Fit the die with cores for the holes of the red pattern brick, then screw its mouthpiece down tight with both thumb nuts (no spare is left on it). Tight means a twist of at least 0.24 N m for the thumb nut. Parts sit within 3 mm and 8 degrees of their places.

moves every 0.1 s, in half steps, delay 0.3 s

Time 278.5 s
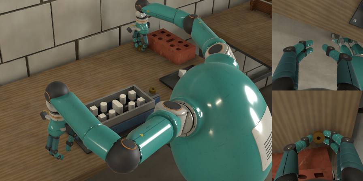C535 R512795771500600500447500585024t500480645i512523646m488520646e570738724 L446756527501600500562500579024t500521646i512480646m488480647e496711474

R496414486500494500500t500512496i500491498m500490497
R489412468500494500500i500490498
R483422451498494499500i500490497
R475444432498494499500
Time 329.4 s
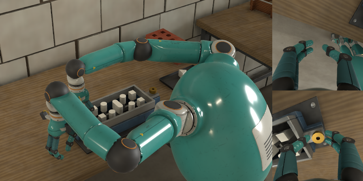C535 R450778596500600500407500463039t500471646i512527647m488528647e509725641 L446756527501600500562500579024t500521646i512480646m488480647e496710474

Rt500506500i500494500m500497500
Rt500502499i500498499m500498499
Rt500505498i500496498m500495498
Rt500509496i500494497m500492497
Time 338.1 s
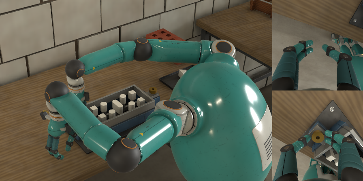C535 R450778595500600500514500599038t500472646i512527647m488527646e509724640 L446756527501600500562500579024t500521646i512480646m488480647e496710474

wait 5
Rt500506500i500495500m500495500
hold
Rt500506500i500495500m500495500
Ri500495500m500495500
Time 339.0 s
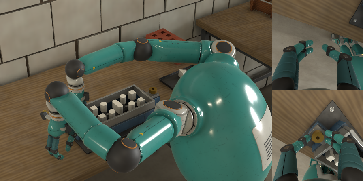C535 R450778595500600500514500599038t500472646i512527647m488527646e509724640 L446756527501600500562500579024t500521646i512480646m488480647e496710474

Rt500500499i500495500m500495500
Ri500499500m500495500
R500502500500502500500m500498500
R500502500500508500500t500512497i500492498m500494498
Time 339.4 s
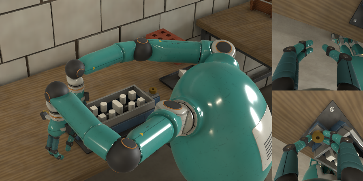C535 R450778595500600500514500599027t500477646i512522647m488521646e509724640 L446756527501600500562500579024t500521646i512480646m488480647e496710474

R500500500500516500500t500522492i500485495m500488495
R500500500500524500500i500485495m500487495
R499500502500526500500m500487495
R500498503500528500500t500520492i500484494m500486495
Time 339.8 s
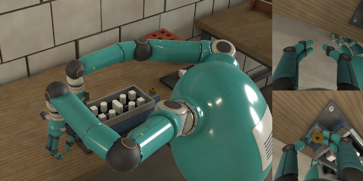C535 R450778595501600500520500598024t500478645i512520647m488518646e509724640 L446756527501600500562500579024t500521646i512480646m488480647e496710474

R500500503500528500500t500521491i500483493m500485494
R500500503500528500500t500524490i500481493m500483494
R500500503500528500500t500526488i500479492m500482493
R500500503500530500500
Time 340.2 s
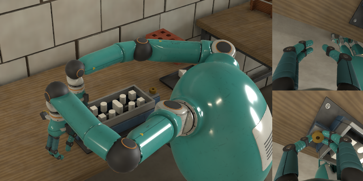C535 R450778595501600500537500593023t500479645i512520646m488518646e509724640 L446756527501600500562500579024t500521646i512480646m488480647e496710474

R500500503500530500500i500480492
R499498502502528501500
R499498502502528501500
R500498503500528500500
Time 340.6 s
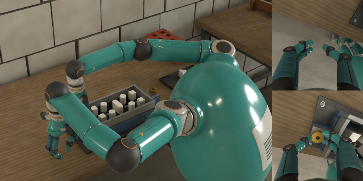C535 R450778595500600500556500583022t500479645i512519646m488517646e509724641 L446756527501600500562500579024t500521646i512480646m488480647e496710474

R500498503500528500500
R500500503500528500500
R500500503500528500500
R500498503500530500500
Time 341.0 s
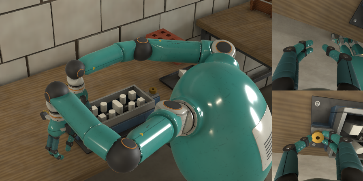C535 R450778595500600500572500570022t500479645i512519646m488517646e509724641 L446756527501600500562500579024t500521646i512480646m488480647e496710474

R500498503500530500500
R500500503500528500500
R500500503501524498500
R500498503501518498500
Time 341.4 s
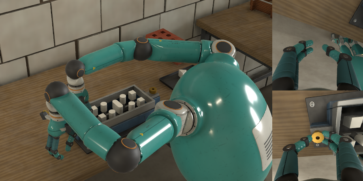C535 R450778595500600500585500553022t500479645i512519646m488517646e509724641 L446756527501600500562500579024t500521646i512480646m488480647e496710474

R500498503500512500500
R502498504500510500500
R502498504500510500500
R500498503500510500500
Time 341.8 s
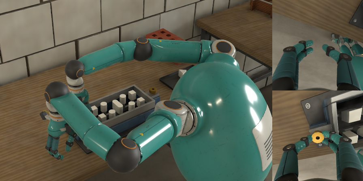C535 R450778595500600500592500539022t500479645i512519646m488517646e509723641 L446756527501600500562500579024t500521646i512480646m488480647e496710474

R500498503500512500500
R503498503500512500500
R503498503500510500500
R500498503501510498500
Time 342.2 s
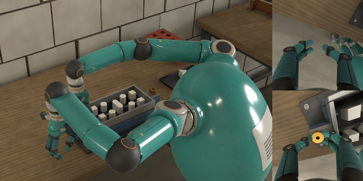C535 R450778595500600499595500533022t500479645i512519646m488517646e509723641 L446756527501600500562500579024t500521646i512480646m488480647e496710474

R503498503501510498500
R503498503502510501500
R503498503500510500500
R503498503500510500500
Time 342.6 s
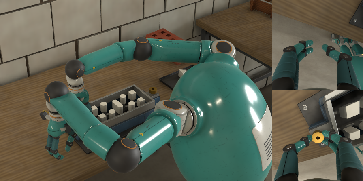C535 R450778595500600500596500527022t500479645i512519646m488517646e509723641 L446756527501600500562500579024t500521646i512480646m488480647e496710474

R502500501500512500500
R502500501501512498500
R503498503501510498500
R503500503500510500500
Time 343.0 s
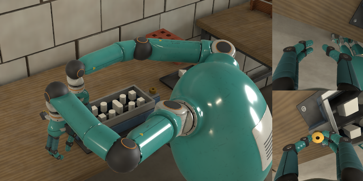C535 R450778595500600500598500519022t500479645i512519646m488517646e509723641 L445756527501600500562500579024t500521646i512480646m488480647e496710474

R503500503500510500500
R503498503500510500500
R500500500500500500500
hold
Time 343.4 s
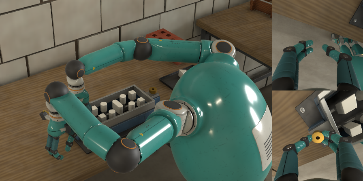C535 R450778595500600500599500513022t500479645i512519646m488517646e509723641 L445756527501600500562500579024t500521646i512480646m488480647e496710474

hold
R502500501
hold
hold
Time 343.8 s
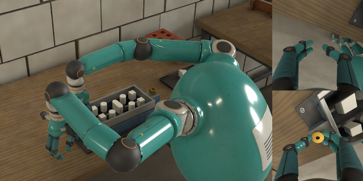C535 R450778595500600500599500513022t500479645i512519646m488517646e509723641 L446756527501600500562500579024t500521646i512480646m488480647e496710474

R502500501500504500500
R502500501500506500500
R502500501500508500500
R502500501500510500500
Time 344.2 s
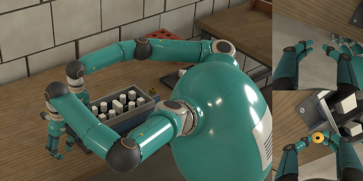C535 R450778595500600500599500512022t500479645i512519646m488517646e509723641 L446756527501600500562500579024t500521646i512480646m488480647e496710474

R502500501500512500500
R502500501500512500500
R502500501500510500500
hold
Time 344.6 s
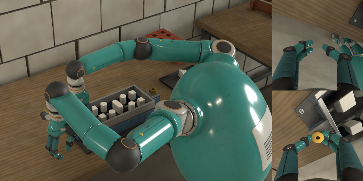C535 R450778595499600500600501506022t500479645i512519646m488517646e509723641 L446756527501600500562500579024t500521646i512480646m488480647e496710474

R502500501500506500500
hold
R502498501500504500500
R502498501500506500500
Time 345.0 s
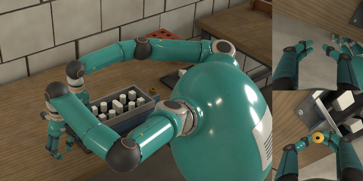C535 R450778595499600500600501502022t500479645i512519646m488517646e509723641 L446756527501600500562500579024t500521646i512480646m488480647e496710474

hold
R502500501500506500500
hold
R502500501500504500500t500526489m500481492
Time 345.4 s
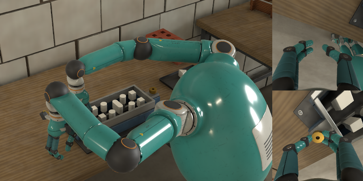C535 R450778595499600500600501500022t500479645i512519646m488517646e509723641 L446756527501600500562500579024t500521646i512480646m488480647e496710474

R502500501500506500500
hold
R502500501500506500500
R502500501500510500500
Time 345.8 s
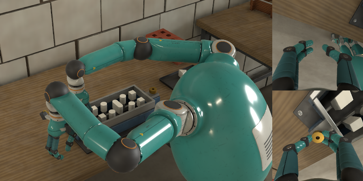C535 R450778595499600500600501498022t500479645i512519646m488517646e509723641 L446756527501600500562500579024t500521646i512480646m488480647e496710474

R502500501500512500500
R500498500500512500500
R501498498501512498500
R501500498500512500500
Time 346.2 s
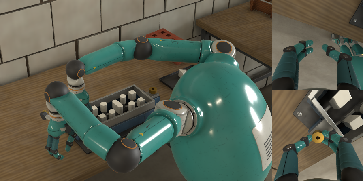C535 R450778595499600500600501493022t500479645i512519646m488517646e509723641 L446756527501600500562500579024t500521646i512480646m488480647e496710474

R503500500500508500500
hold
hold
R500500500500500500500
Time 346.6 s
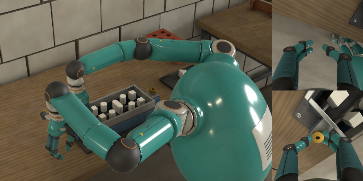C535 R449778595499600500599501486022t500479645i512519646m488517646e509723641 L446756527501600500562500579024t500521646i512480646m488480647e496710474

hold
hold
hold
Rt500521492i500484494m500485494
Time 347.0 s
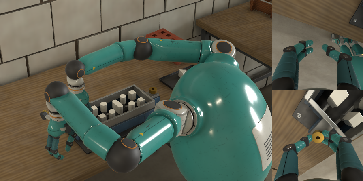C535 R449778595499600500599501487022t500479645i512519646m488517646e509723641 L446756527501600500562500579024t500521646i512480646m488480647e496710474

Rt500508497i500494498m500494498
Rt500499500i500501500m500501500
Rt500498500i500502500m500502500
Rt500497500i500503500m500503500
Rt500497500i500504500m500504500
Rt500494500i500506500m500507500
Rt500496500m500507500
Rt500498500
hold
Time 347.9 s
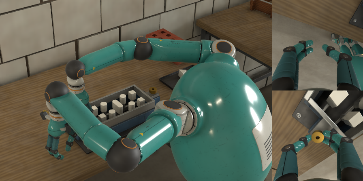C535 R450778595499600500599501486030t500474645i512523646m488521646e509723641 L446756527501600500562500579024t500521646i512480646m488480647e496710474

hold
R502494501
R502488501500502500500
R502478501
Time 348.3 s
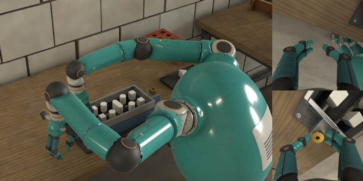C535 R450778595499600500599501486040t500471646i512528646m488528646e509723641 L446756527501600500562500579024t500521646i512480646m488480647e496710474

R500472500
R500462500
R500456500
R500458500
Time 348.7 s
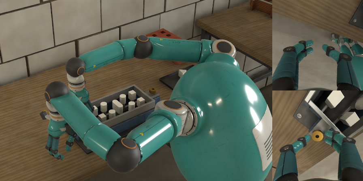C535 R450774596499600500599501485040t500471646i512528647m488528646e510721641 L446756527501600500562500579024t500521646i512480646m488480647e496710474

R498466499
R501480498
R500492500
hold
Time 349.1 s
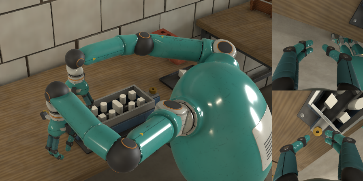C535 R450766596499600500599501485040t500471646i512528647m488528646e510717639 L446756527501600500562500579024t500521646i512480646m488480647e496710474

hold
R500492500500498500500t500497500i500504500m500504500 Lt500503500i500497500m500497500
R502480501500496497500t500488500i500512500m500512500 Lt500512500i500488500m500488500
R502464507500492497500t500480500i500520500m500520500 Lt500520500i500481500m500481500
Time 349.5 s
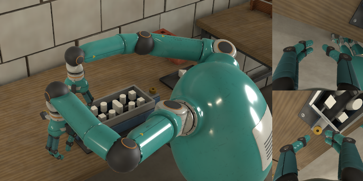C535 R450765596499600500599501485040t500471646i512528646m488528646e511716638 L446756527501600500562500579024t500521646i512480646m488480647e496710474

R505452517500486500500t500475500i500525500m500525500 Lt500524500i500475500m500475500
R511442537502480501500t500477500i500527500m500527500 Lt500526500i500473500m500473500
R517440555500476500500t500480500i500521500m500521500 Lt500519500i500480500m500480500
R520444567500476500500 Lt500511499
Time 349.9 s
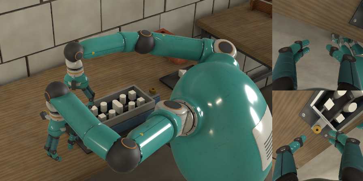C535 R450759597501600500599499490069t500456646i512542647m488543647e511714637 L446756527501600500562500579052t500536646i512466647m488466647e496710474

R525456574500476500500t500493499i500505499
R527466578498474499500
R527472581500474497500e522482582
R531480583501476498500
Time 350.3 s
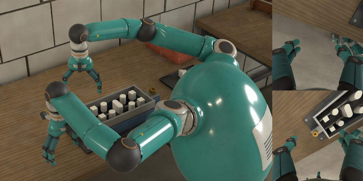C535 R454747609499600500600500507117t500432646i512567647m488567647e513707649 L446756527501600500562500579098t500558646i512443647m488443647e496710474

R532484585500476500500e533482583
R532488587500474500500e540476578 Le500502500
R532486587501474498500
R534494589500476497500
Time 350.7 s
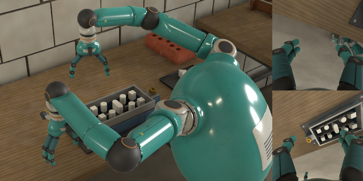C535 R460742626500600500597500526119t500431645i512568646m488568647e517703667 L446756527501600500562500579099t500559645i512443647m488443647e496709474

R532486585500476500500e544494566
R534496586500476500500e551486561
R536496583501474498500
R538498584501474498500
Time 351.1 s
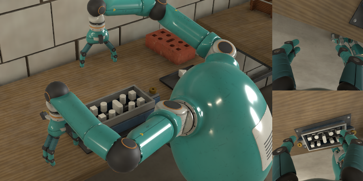C535 R467739645500600500590500544120t500431645i512568646m488568647e526700684 L446756527501600500562500579099t500559645i512443647m488443647e496710474

R535492582500476500500e548502552
R535496584498476499500
R533496583500474500500
R535506584501474498500e551502538
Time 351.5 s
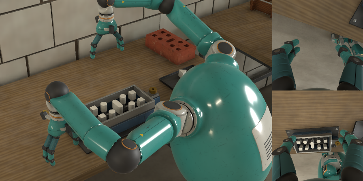C535 R476738666500600500579500562120t500431645i512568646m488568647e540700700 L446756527501600500562500579099t500559645i512443647m488443647e496710474

R536498583501476498500e558490533
R537496578500478500500 Le500504500
R532496572500480500500e546504526
R523506557501484498500
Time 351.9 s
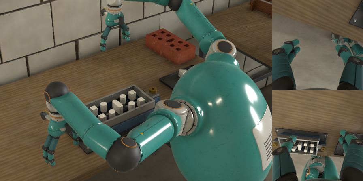C535 R483738682500600500567500574120t500431645i512568646m488568647e548700707 L446756527501600500562500578099t500559645i512443647m488443647e496709474

R514494537502488501500
R508502519
R504498508500498500500
R500498503
